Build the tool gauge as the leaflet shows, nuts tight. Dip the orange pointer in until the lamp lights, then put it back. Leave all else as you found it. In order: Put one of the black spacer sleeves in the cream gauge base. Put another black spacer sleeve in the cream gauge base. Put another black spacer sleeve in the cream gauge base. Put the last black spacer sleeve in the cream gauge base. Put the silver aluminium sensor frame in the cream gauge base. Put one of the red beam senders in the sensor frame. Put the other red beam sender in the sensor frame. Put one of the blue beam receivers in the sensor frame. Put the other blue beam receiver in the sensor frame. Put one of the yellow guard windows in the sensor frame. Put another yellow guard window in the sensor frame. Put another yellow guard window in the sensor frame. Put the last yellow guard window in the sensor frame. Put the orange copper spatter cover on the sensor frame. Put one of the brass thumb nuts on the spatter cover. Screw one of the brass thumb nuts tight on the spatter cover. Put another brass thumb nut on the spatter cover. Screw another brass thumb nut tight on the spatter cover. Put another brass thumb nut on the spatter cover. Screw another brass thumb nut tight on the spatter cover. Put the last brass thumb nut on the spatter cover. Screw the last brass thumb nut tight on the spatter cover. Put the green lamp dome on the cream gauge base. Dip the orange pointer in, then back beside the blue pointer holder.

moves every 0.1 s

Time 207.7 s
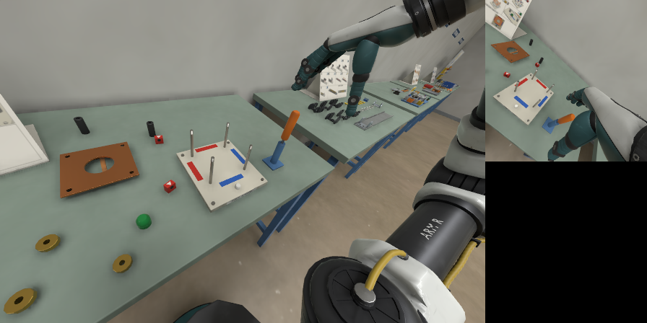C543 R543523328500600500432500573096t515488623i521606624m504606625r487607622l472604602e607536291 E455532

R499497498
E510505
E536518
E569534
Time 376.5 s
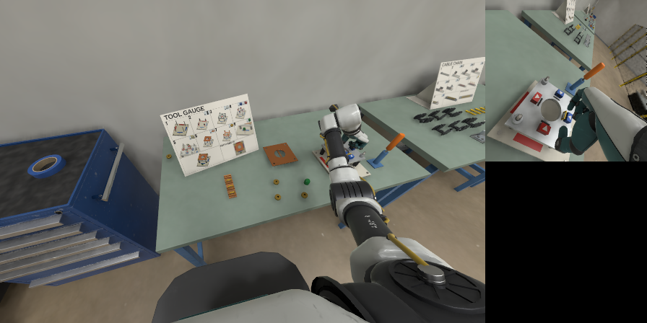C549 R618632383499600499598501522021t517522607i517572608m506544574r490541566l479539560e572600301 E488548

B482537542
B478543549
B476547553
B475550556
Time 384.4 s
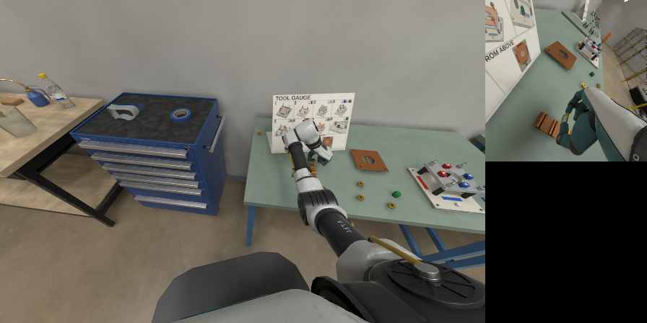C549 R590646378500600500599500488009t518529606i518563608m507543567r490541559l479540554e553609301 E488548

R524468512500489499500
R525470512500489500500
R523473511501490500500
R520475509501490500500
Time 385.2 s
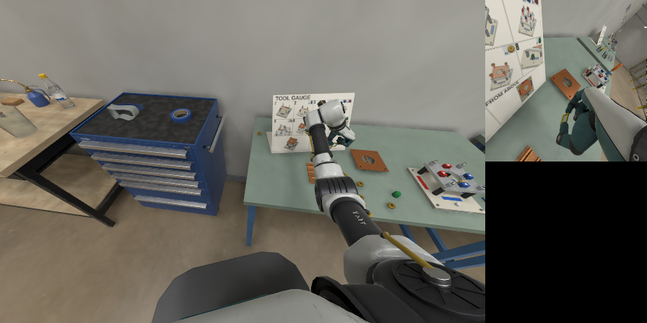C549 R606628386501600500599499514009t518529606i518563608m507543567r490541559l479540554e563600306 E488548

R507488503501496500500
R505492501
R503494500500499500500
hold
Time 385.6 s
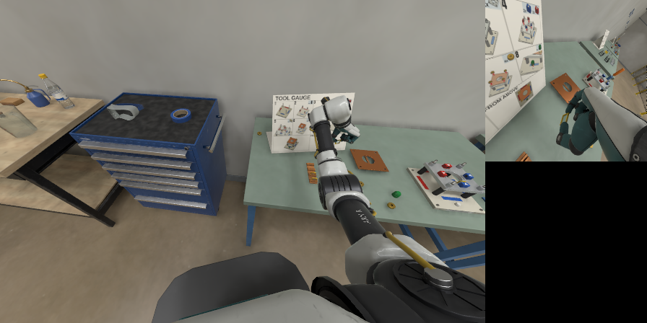C549 R609625388500600500598500517009t518529606i518563608m507543567r490541559l479540554e564598307 E488548

R499497499
hold
hold
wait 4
B501498499
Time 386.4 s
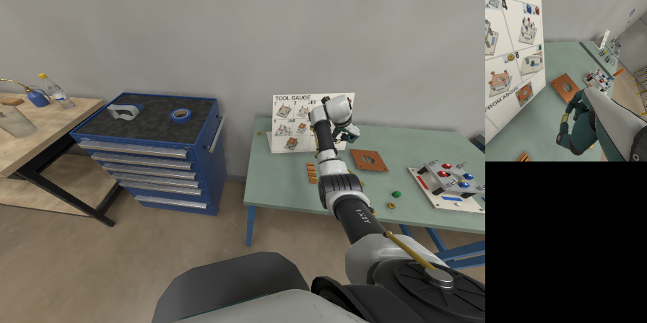C549 R609625388500600500598500518009t518529606i518563608m507543567r490541559l479540554e564598307 E488548

B502491494
B504482488
R502500499 B507472481
B508464476
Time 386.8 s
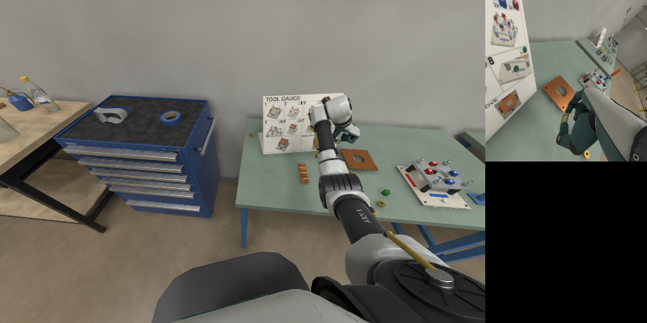C549 R610624388501600500598499517009t518529606i518563608m507543567r490541559l479540554e564597308 E488548

B510457471
B511451467
B512445463
B512444462
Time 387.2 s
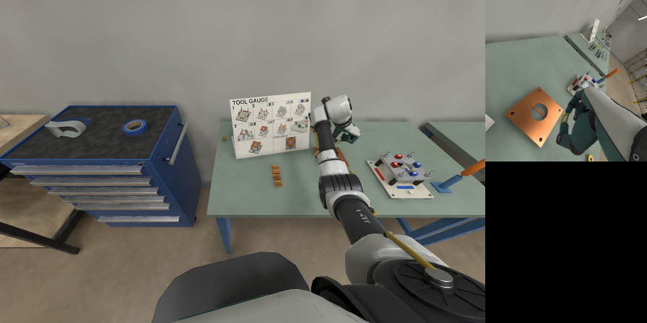C549 R609625388500600500598500517009t518529606i518563608m507543567r490541559l479540554e561598306 E488548

R499497498 B513442461
B512443461
B512444462
B511447465
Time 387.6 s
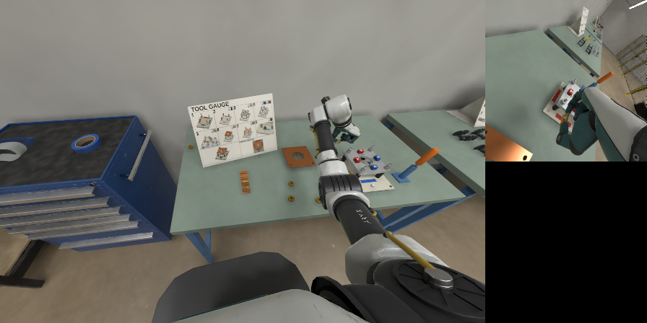C549 R609625387500600500598500518009t518529606i518563608m507543567r490541559l479540554e561598306 E488548

B510453468
B509460473
B508467478
B506476484
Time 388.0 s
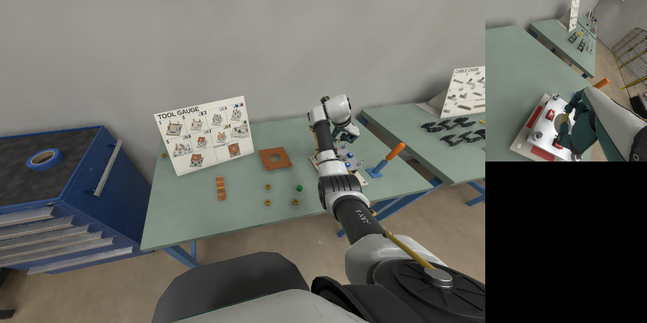C549 R608625387500600500598500518009t518529606i518563608m507543567r490541559l479540554e561598306 E488548

B504485490
hold
hold
hold
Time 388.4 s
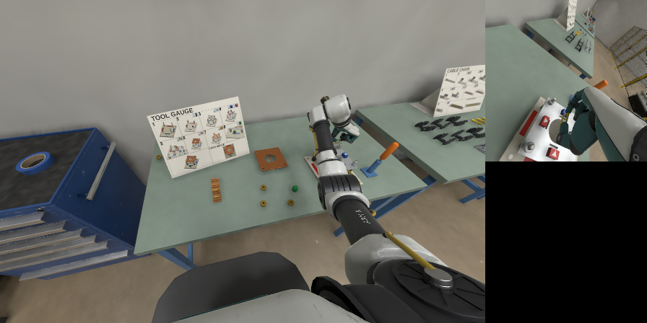C549 R608624387500600500598500518009t518529606i518563608m507543567r490541559l479540554e564598307 E488548

hold
hold
hold
hold
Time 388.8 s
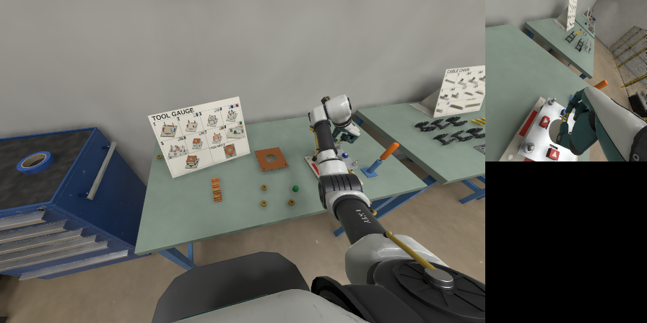C549 R609625388500600500598500518009t518529606i518563608m507543567r490541559l479540554e564598307 E488548

hold
hold
hold
hold
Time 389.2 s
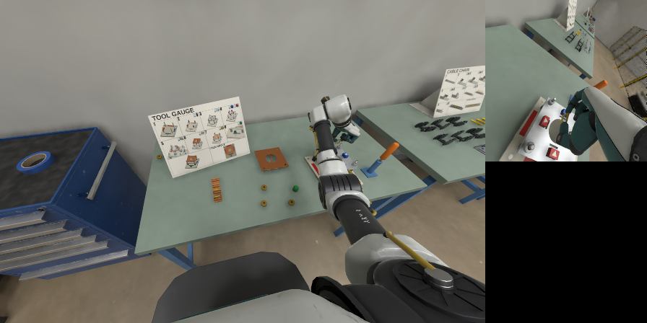C549 R609625388500600500598500517009t518529606i518563608m507543567r490541559l479540554e565598307 E488548

R499501499
R499505500
R499511500
R499515501500499500500
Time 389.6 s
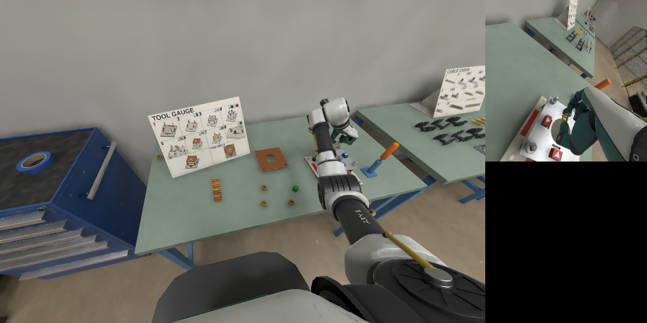C549 R609628388500600500598500518009t518529606i518563608m507543567r490541559l479540554e564598307 E488548

R499517501
R499517501
R499515500
R498513499500499500500
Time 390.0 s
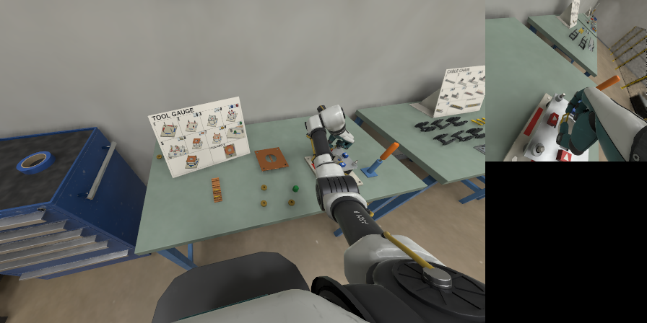C549 R609636389500600500598500518009t518529606i518563608m507543567r490541559l479540554e563599306 E488548

R498509499
R499506499
hold
hold
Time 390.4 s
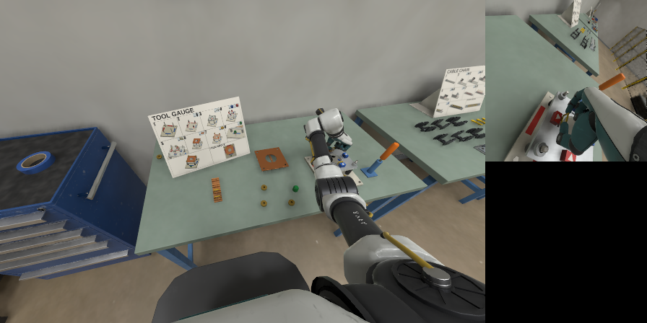C549 R609638389500600500598500519009t518529606i518563608m507543567r490541559l479540554e563600306 E488548

R499498498
hold
hold
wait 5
R499499499500501501500
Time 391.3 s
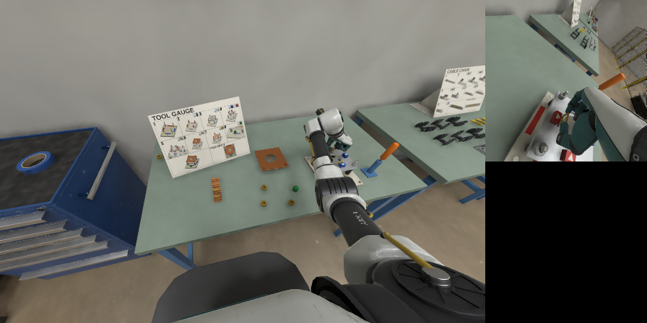C549 R609639389500600500598500519009t518529606i518563608m507543567r490541559l479540554e563600306 E488548

R499500499
R500501498500501502500
R499501498501502503500
R500500498
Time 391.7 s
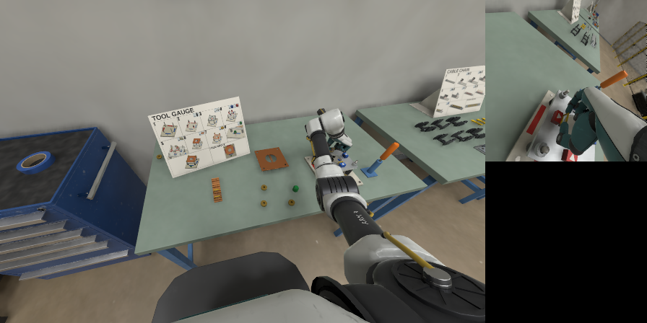C549 R608640389497600500599503517009t518529606i518563608m507543567r490541559l479540554e563599306 E488548

R499500498500501502500
R499501498
R499501498
hold
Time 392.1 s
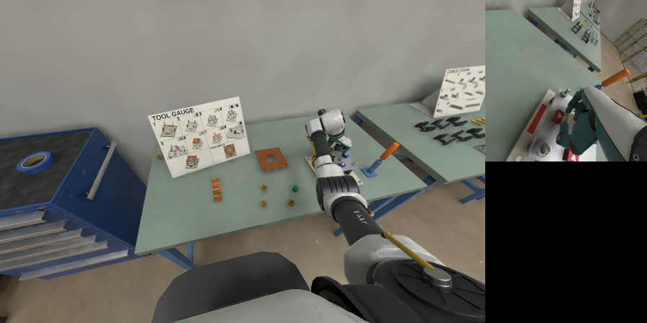C549 R608641389495600500599505516009t518529606i518563608m507543567r490541559l479540554e563599307 E488548

R500500499
R499501499501500498500
R499501498501500497500t500501500i500495498r500501499
R498503498501500497500
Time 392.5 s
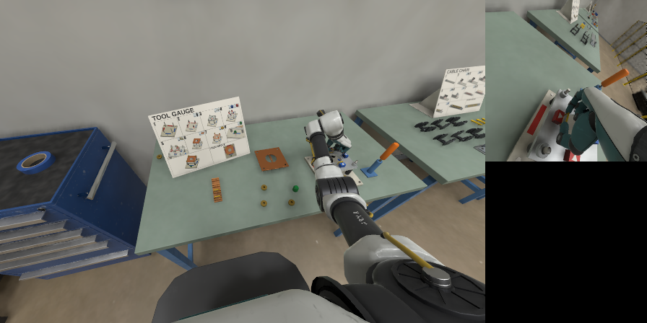C549 R609641389498600501599502516009t518529606i518563608m507543567r490541559l479540554e563600306 E488548

R498504498500500497500
hold
hold
hold
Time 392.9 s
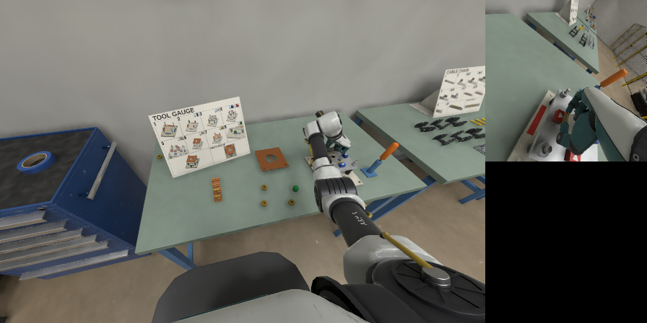C549 R609641389500600502599500516009t518530605i518564608m507543567r490542559l479540554e563600306 E488548

hold
hold
hold
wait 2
R499501498
